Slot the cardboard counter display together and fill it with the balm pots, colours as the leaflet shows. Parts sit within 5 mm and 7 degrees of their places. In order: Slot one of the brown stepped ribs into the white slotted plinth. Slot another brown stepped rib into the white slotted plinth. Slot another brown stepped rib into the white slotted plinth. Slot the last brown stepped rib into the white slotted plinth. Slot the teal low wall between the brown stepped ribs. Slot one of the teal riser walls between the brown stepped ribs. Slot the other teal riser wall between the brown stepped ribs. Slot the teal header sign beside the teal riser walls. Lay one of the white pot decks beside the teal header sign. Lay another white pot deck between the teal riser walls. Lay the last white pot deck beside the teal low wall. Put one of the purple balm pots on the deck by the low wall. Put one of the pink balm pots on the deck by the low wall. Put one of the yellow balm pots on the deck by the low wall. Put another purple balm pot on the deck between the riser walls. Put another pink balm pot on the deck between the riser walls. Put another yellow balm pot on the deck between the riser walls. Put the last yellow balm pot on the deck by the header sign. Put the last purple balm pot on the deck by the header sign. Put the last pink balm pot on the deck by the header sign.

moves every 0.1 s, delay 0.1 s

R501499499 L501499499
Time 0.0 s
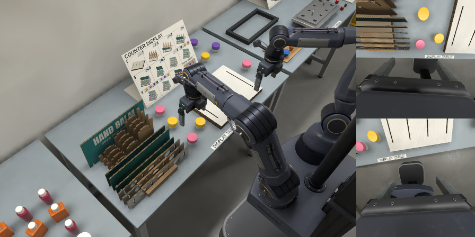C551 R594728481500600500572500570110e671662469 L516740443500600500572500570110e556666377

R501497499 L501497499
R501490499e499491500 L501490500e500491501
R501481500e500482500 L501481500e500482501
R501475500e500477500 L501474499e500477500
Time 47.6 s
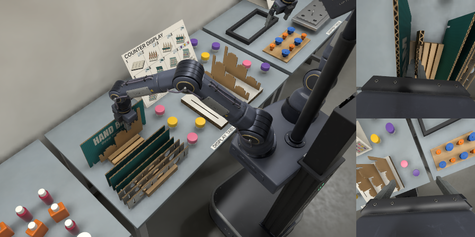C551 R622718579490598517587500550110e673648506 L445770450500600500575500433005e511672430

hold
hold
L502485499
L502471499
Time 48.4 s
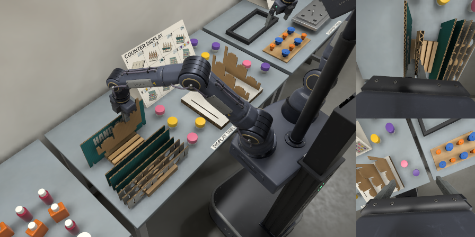C551 R622718579490598517587500550110e673648506 L446749451500600500575500433005e517665428

L514459507500494499500
L520469511500488497500
L525478514500483496500
L528485516500481495500
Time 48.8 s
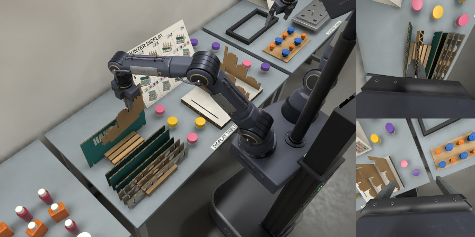C551 R622718579490598517587500550110e673648506 L453735455503600500584498445005e523660427

L531489518500480495500
L532493519500481496500
L532496518500481496500
L532498518501480495500
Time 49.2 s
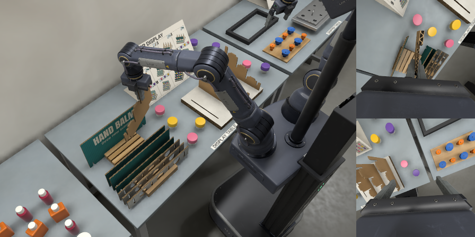C551 R622718579490598517587500550110e673648506 L466732463509600502595492471005e529656427

L532500519501480495500
L531502518500481496500
L532505519500480496500
L531506519500480496500
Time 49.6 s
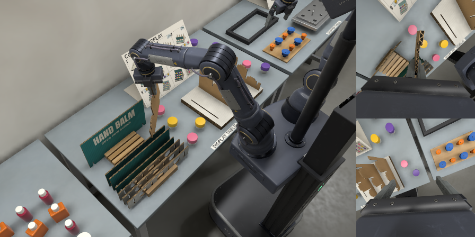C551 R622718579490598517587500550110e673648506 L478734471514599506599487499005e534653426

L531508519501480495500
L529508518501481495500
L529510517500481496500
L529512517500481496500
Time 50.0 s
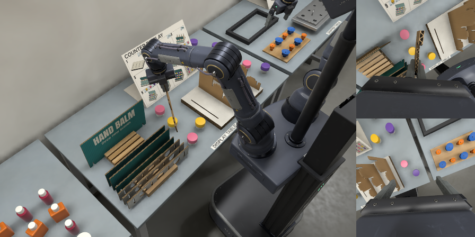C551 R622718579490598517587500550110e673648506 L491737479517598510594480527005e537652426

L532516519501480496500
L534519521501480496500
L535522522500481495500e505498510
L534524521500481495500
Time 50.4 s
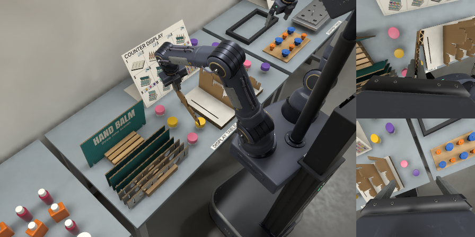C551 R622718579490598517587500550110e673648506 L504745488520597516582475551005e539651428

L535527522500480496500
L533526522501482496500
L530523522501488497500
L524519521
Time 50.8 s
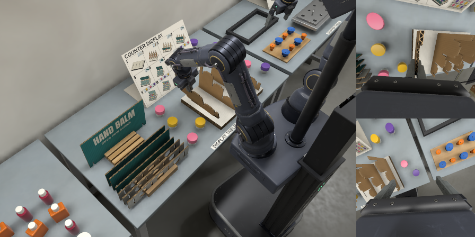C551 R622718579490598517587500550110e673648506 L517756498520596521565471570005e539651434

L515511513
hold
L501499499
hold
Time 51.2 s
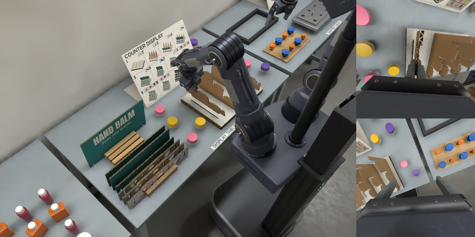C551 R622718579490598517587500550110e673648506 L521759501520595522565470570005e539652437

L500501499
L499508500
L498514500
L499514499500500501500
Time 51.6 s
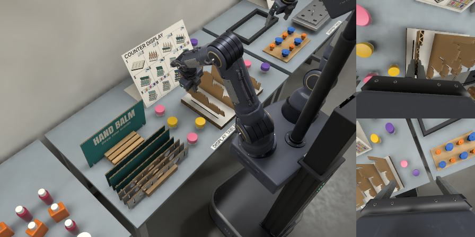C551 R622718579490598517587500550110e673648506 L521763502520596521565470570005e538653439

L500510498
L500506498
L499504498
L498502497
